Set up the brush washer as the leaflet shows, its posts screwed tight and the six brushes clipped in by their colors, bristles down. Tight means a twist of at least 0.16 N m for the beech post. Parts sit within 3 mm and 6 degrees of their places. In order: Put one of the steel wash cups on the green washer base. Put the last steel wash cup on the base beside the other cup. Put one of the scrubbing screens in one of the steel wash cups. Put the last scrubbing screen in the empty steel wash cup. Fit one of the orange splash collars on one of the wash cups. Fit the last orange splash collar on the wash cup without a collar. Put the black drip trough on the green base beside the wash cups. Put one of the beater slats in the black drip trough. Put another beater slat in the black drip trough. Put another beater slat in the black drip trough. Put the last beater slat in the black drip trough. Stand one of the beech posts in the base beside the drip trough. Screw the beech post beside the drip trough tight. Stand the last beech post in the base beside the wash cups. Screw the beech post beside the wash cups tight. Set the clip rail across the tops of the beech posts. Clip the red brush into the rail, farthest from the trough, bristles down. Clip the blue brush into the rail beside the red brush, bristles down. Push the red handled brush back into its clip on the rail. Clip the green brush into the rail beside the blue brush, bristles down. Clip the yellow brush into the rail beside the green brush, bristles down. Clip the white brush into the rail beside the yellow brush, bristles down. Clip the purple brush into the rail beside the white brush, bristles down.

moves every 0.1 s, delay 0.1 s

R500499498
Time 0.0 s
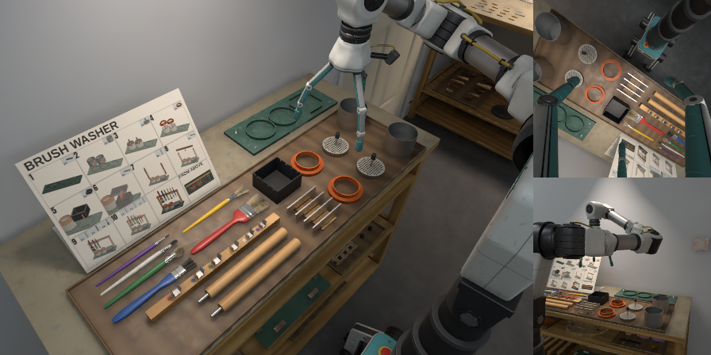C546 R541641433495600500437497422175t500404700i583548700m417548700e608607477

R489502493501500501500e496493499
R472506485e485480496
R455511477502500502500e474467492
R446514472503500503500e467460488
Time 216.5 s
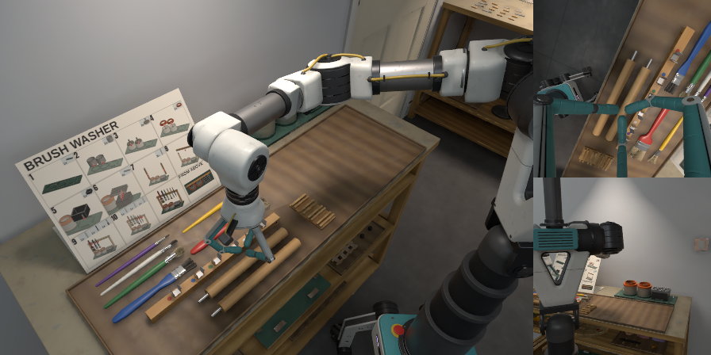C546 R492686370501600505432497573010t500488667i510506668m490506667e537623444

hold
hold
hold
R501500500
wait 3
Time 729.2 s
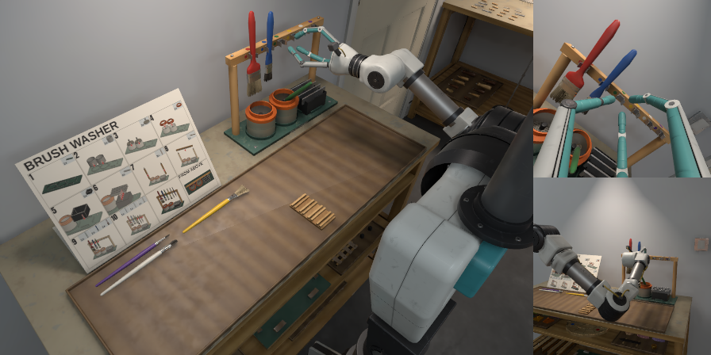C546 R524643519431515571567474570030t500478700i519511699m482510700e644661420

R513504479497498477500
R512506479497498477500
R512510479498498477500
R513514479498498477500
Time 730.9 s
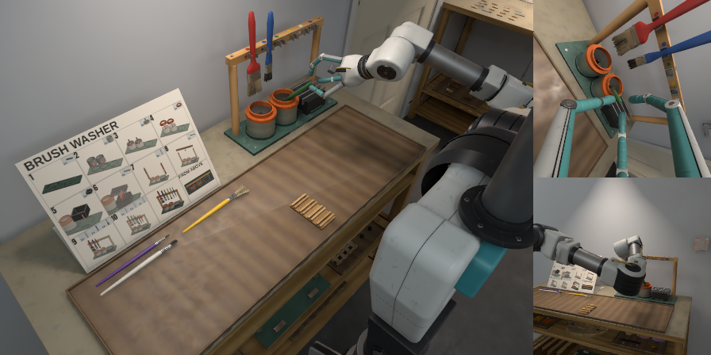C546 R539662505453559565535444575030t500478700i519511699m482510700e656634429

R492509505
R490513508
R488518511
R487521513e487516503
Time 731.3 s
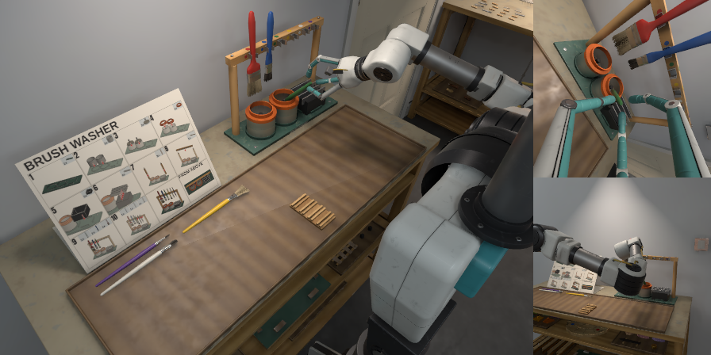C546 R537665506453559565535444575030t500478700i519511699m482510700e655635430

R486523515
R486524515
R487523514
R487520513
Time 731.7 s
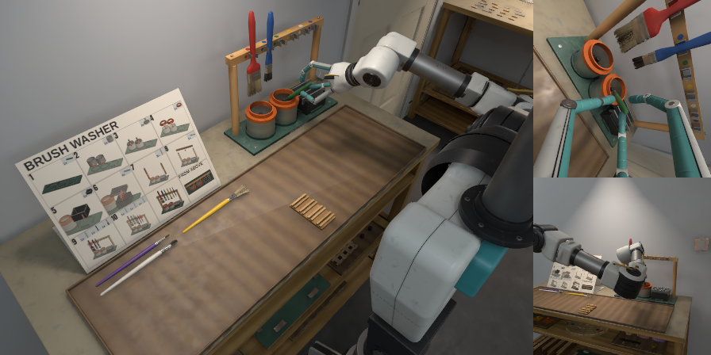C546 R533672511453559565535444575030t500478700i519511699m482510700e650640431

R489517511
R491514509
R493511506
R495508505
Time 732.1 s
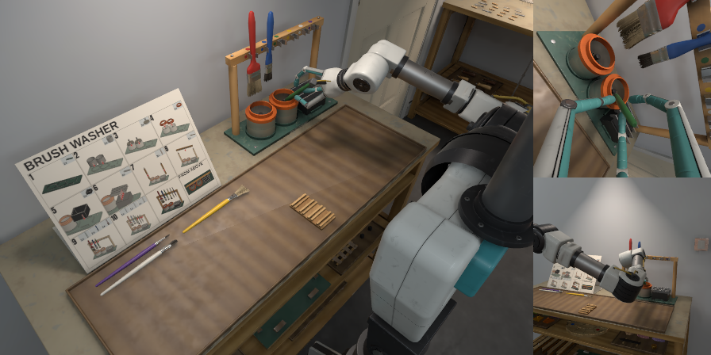C546 R529678516453559565535444575030t500478700i519511699m482510700e645645432

R496505503
R498503502
hold
hold
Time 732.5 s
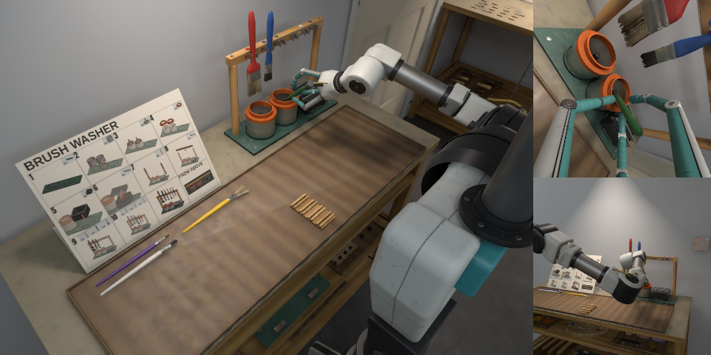C546 R528681517453559565535444575030t500478700i519511699m482510700e643647432

hold
Rt500504500i498499501m503498500
Rt500506500i496498501m505497500
Rt500506500m505497500
Rt500505500i495497500m504498500
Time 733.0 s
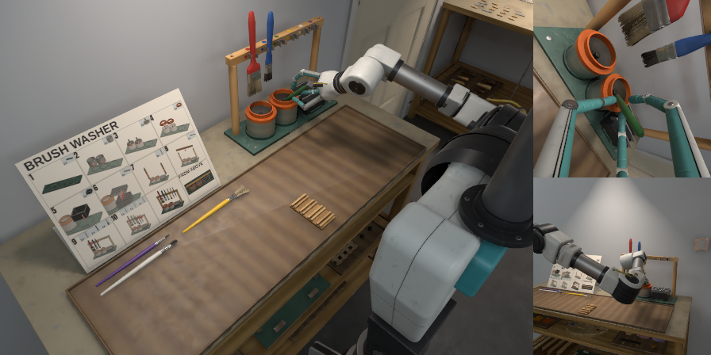C546 R528681518453559565535444575024t500482700i517510700m484509700e643647432

Rt500504498i495497498m505498498
Rt500508497i490494496m510494496
Rt500501500i499499500m501500500
Rt500501500i497499499m502499499
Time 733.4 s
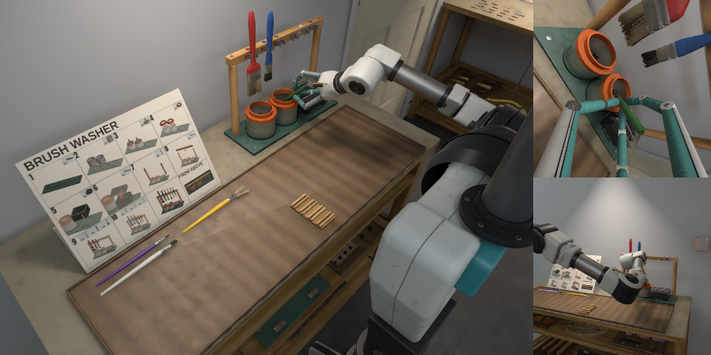C546 R528682518453559565535444575012t500488698i511506699m489506699e643647432

Rt500505498i492496497m507496497
Rt500508497i489494496m511494496
hold
hold
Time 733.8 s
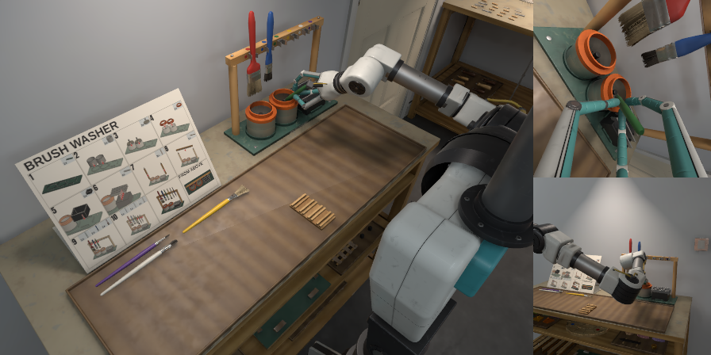C546 R528682518453559565535444575010t500489698i511506699m490506698e643647432

Rt500506498m509495497
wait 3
R500497498
R501495498
R502492497
R502490497499500499500
R503487497
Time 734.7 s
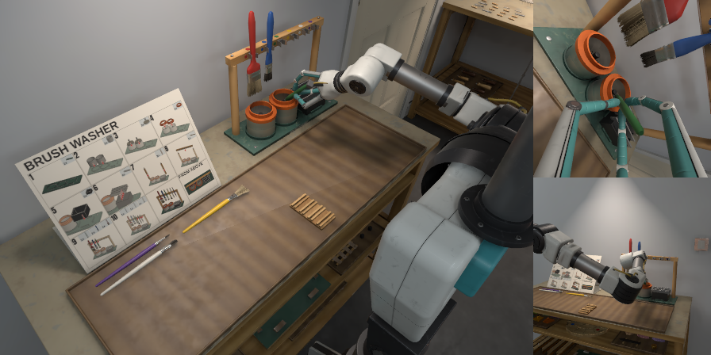C546 R528681517453559565535444575010t500489698i510506699m490506699e643647432

R503484497498500499500
R504481496498500498500e503490504
R505478496497500498500
R505475495497500498500
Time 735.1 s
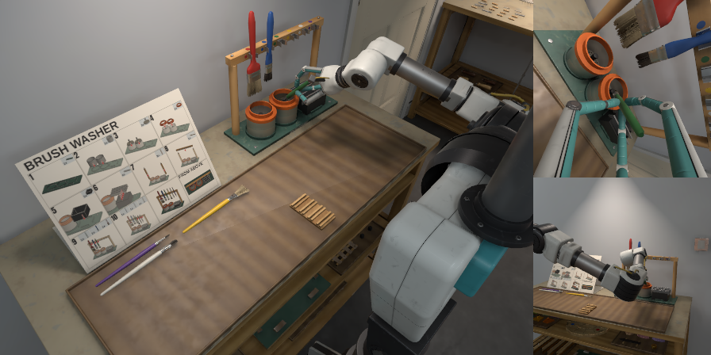C546 R529677517454561564534445576010t500489698i510506699m490505699e644644434

R506474495496500497500
R505473494496500496500
R503472495495499496500
R501469497494499495500
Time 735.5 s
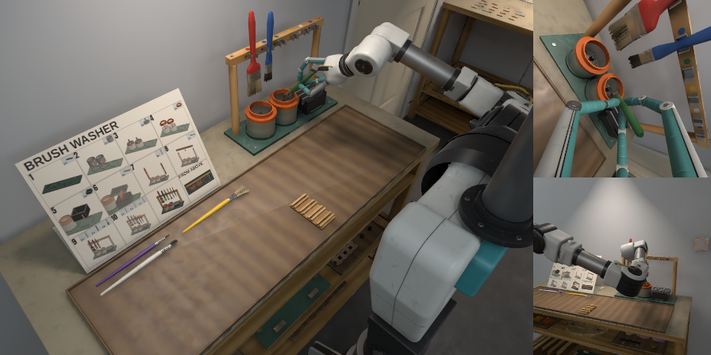C546 R531670515456565562533447579010t500489698i510506699m490505699e644639436

R500466498492500495500
R497462500491500494500m510496496e474492520
R495459501489500492500
R492457503488500491500
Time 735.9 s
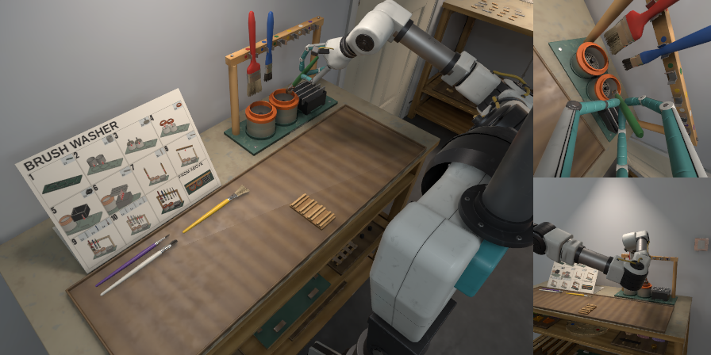C546 R532660515459572557530452582010t500489698i510506699m490505699e640635441

R491456505486500490500
R487459506485500489500
R484463509485500489500
R482470512485500488500
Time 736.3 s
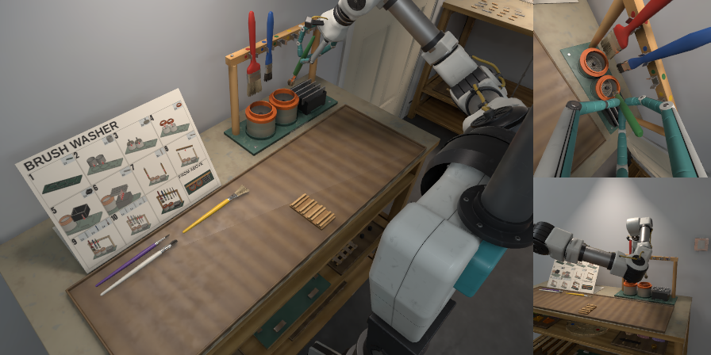C546 R530648516467583545525461589010t500489698i511506699m490506698e623631450

R481475514485500489500
R482480515486500489500e445462516
R482484514488500491500e453459512
R484488514491500492500
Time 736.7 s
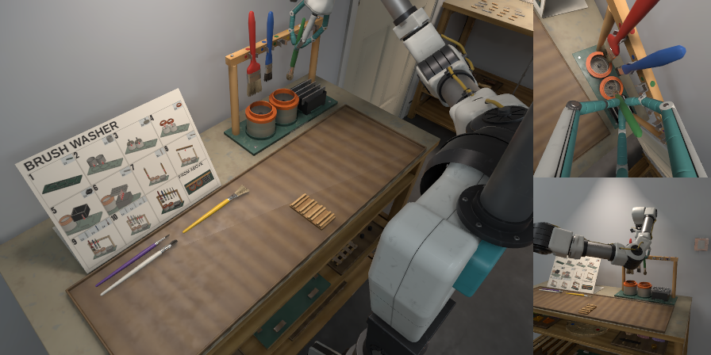C546 R525640520478593530520475595010t500489698i511506699m490506698e602622457

R486491512493500494500
R490495509495500495500e474476502
R492498506496500497500
R496498503498500498500
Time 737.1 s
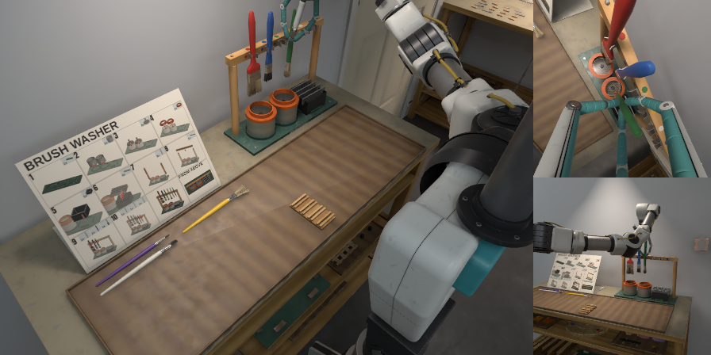C546 R520637523486597520518483597010t500489698i511506699m490506698e590611459

hold
hold
hold
hold
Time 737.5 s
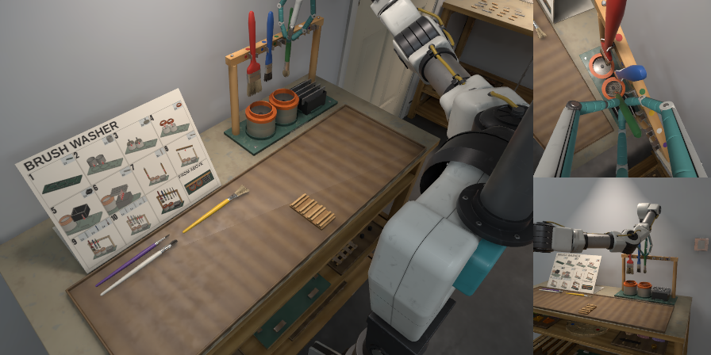C546 R519637525487598518518484597010t500489698i511506699m490506698e587608459

hold
hold
R501499499
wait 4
R499499498
R499500499
R497501501
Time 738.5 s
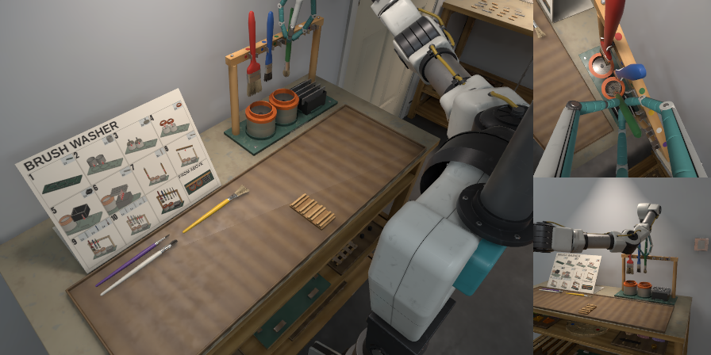C546 R519638525487598518518484597010t500489698i511506699m490506698e588608459

R496502502500500499500
R495501503
R494501503i489494496m509497497
R494500503
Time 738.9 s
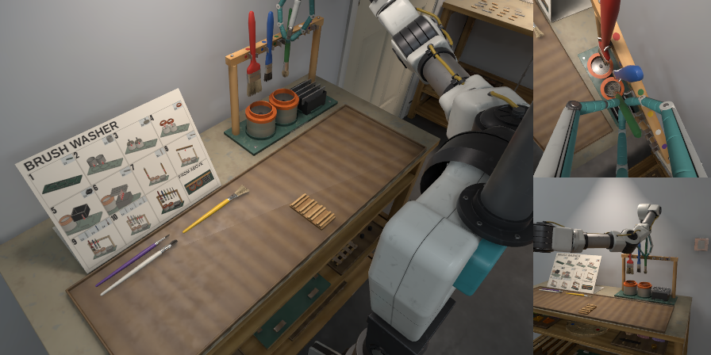C546 R518639526488598518518484597010t500489698i511506699m490506698e586608459

R494500503500500500500
R495499503
R495498503
R496498503
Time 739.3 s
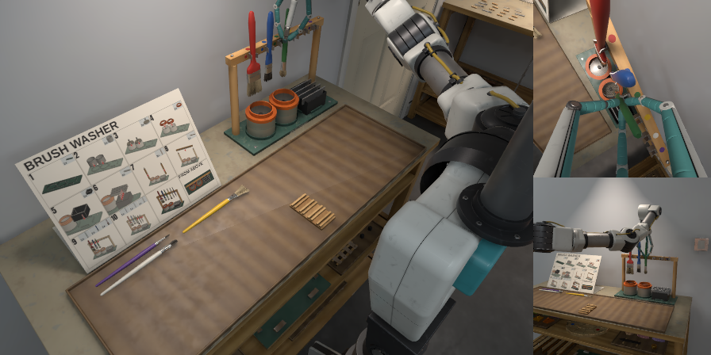C546 R516639528488598517518485597010t500489698i511506699m491506698e583606459

R496498502
hold
hold
hold
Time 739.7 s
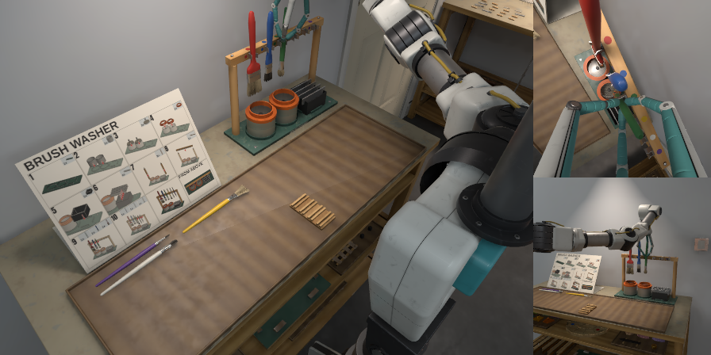C546 R515639529488598517518485597010t500489698i511506699m490506698e581605458

hold
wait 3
R500498499
R499498499
R499497499
